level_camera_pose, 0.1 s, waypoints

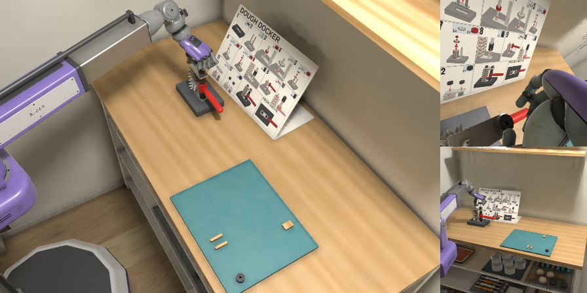R -61 999 1159, 0 100 -1, 91 0 -41, 17, tips 17 23 104, 17 73 105, 6 36 86, -9 31 78, -18 32 70. Base. Camera 1172, 0 78 63, 100 0 0
R485750540500600499591500459017t500500500i500500500m500500500r500500500l500500500 B500500500

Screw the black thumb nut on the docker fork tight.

R484747540499600500600501493016t499499500m501499499r500500499l501501500
